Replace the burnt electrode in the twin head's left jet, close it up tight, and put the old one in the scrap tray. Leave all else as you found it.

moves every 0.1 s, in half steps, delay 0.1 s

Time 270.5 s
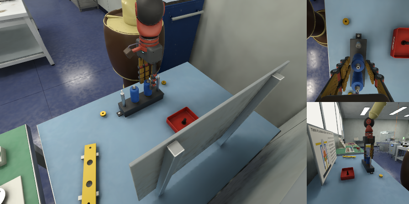C550 R495610369500600500570500428044e485460434

R501496502500388500500
R501496502500426500500
hold
R499498504500494500500
hold
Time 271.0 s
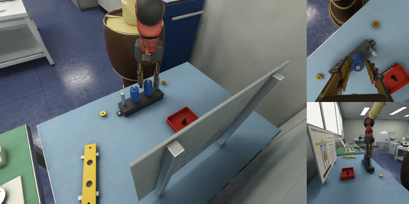C550 R495611369500600500600500495044e485460434

hold
R501496502
R501496502500502500482
hold
hold
hold
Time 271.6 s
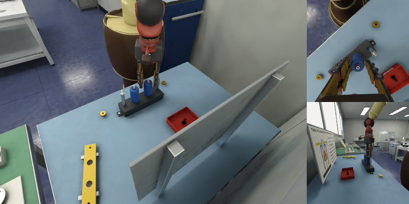C550 R495611369500600500600500495044e485460434

hold
hold
hold
hold
hold
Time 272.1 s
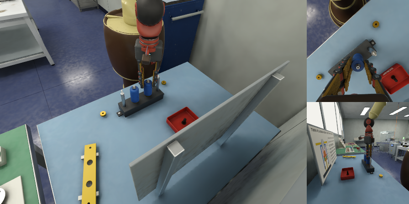C550 R495611369500600500600500495035e485460434

hold
R501496504500524500500
R501496504500568500500
R501496502500604500500
R501496502500618500500
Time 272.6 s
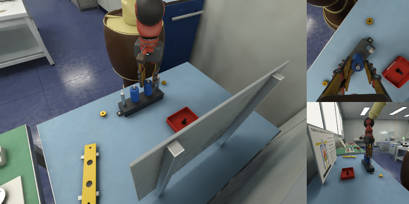C550 R495611369500600500597500475035e485460434

R501496504500620500500
R501496504498620501500
R501496504500620500500
R501496504500620500500
R501496504500622500500
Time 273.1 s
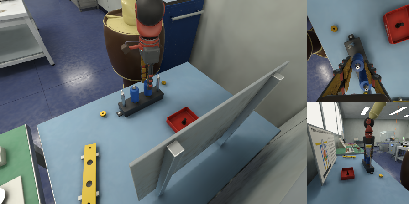C550 R495611369500600500518500402035e485460434

R501496504500620500500
R501496504500620500500
R501496504500620500500
R501496504498620501500
R501496504498620501500
